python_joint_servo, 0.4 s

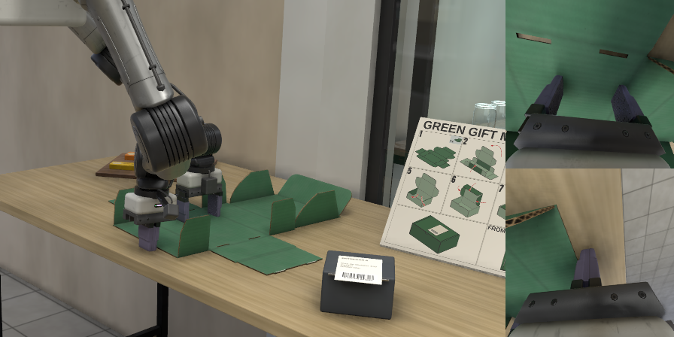R joints 11 40 -74 109 25 -76 -28, 206 -166 13, -7 -1 -100, -99 -13 7, 0. L joints 47 6 -101 70 51 -65 -4, 396 -34 15, 0 0 -100, 99 14 0, 80. Torso joints 523. Base. Camera -423 -1490 532, 54 81 -24, 84 -54 4
right.servo_j([0.185, 0.692, -1.286, 1.909, 0.438, -1.331, -0.490])
right.gripper.move(0.000)
left.servo_j([0.827, 0.099, -1.766, 1.230, 0.899, -1.135, -0.074])
left.gripper.move(0.080)
torso.move(0.523)
base.move(0.000, 0.000, 0.000)

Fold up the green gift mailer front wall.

right.servo_j([0.205, 0.679, -1.279, 1.888, 0.458, -1.333, -0.506])
left.servo_j([0.819, 0.092, -1.770, 1.204, 0.897, -1.118, -0.091])
torso.move(0.522)
